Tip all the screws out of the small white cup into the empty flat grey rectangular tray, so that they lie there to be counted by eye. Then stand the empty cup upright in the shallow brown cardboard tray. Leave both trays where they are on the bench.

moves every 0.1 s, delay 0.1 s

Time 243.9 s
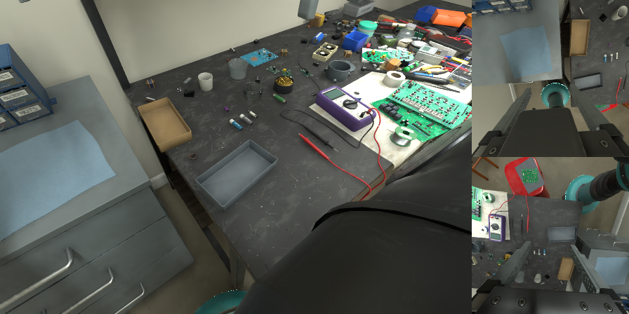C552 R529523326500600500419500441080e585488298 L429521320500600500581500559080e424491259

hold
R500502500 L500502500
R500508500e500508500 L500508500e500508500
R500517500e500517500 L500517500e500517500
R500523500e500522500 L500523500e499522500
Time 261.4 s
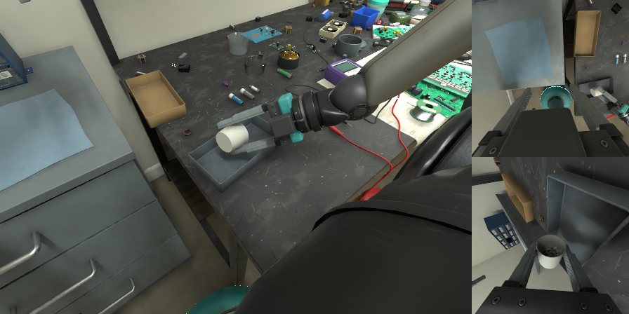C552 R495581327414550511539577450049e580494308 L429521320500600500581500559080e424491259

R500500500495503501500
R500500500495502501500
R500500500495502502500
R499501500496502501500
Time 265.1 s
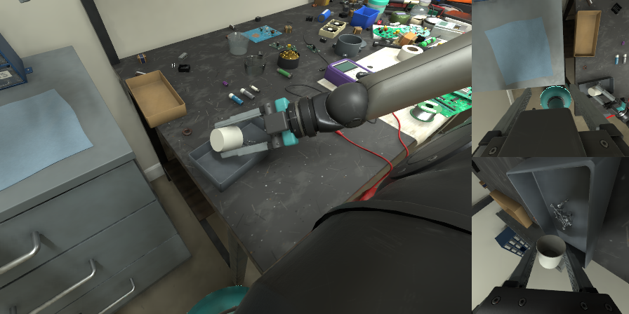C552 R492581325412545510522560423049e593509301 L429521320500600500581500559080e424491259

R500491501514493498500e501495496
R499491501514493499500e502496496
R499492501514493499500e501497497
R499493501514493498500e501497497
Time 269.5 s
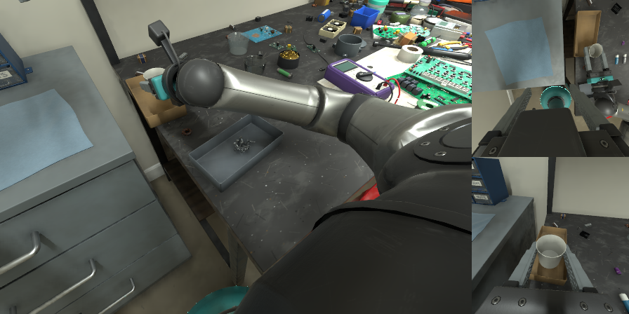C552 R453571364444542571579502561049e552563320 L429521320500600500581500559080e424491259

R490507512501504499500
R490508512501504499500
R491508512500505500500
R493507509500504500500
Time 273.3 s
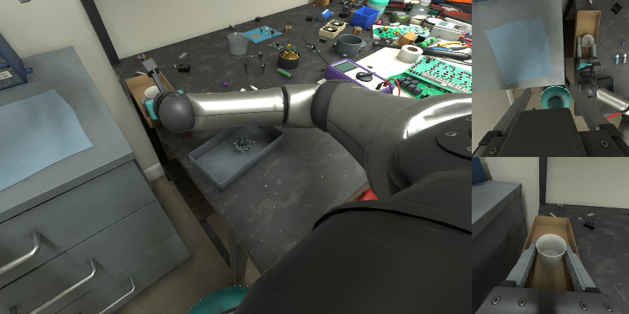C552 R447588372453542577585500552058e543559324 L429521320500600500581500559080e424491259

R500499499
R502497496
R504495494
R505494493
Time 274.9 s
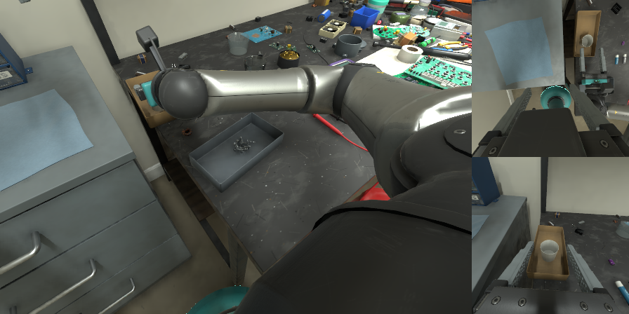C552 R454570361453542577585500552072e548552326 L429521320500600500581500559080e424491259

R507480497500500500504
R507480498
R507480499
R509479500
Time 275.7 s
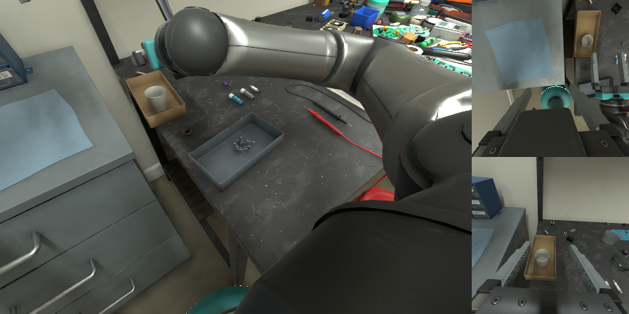C552 R461552360453542578585500552080e553544328 L429521320500600500581500559080e424491259

hold
hold
hold
hold
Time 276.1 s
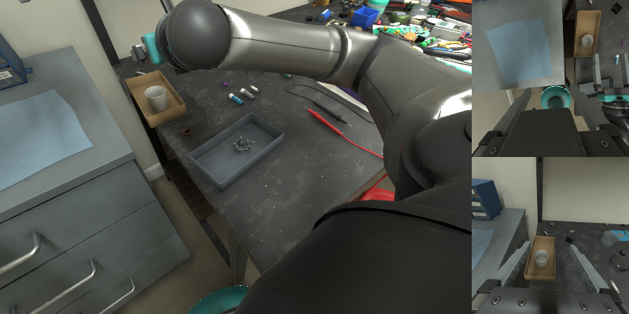C552 R461551360453542577585500552080e554543328 L429521320500600500581500559080e424491259

hold
hold
hold
hold
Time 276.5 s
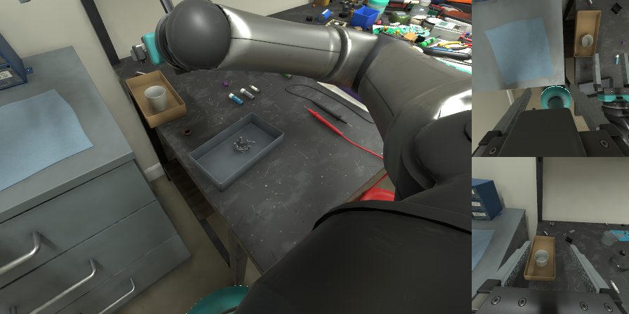C552 R461551360453542577585500552080e554543328 L429521320500600500581500559080e424491259

done
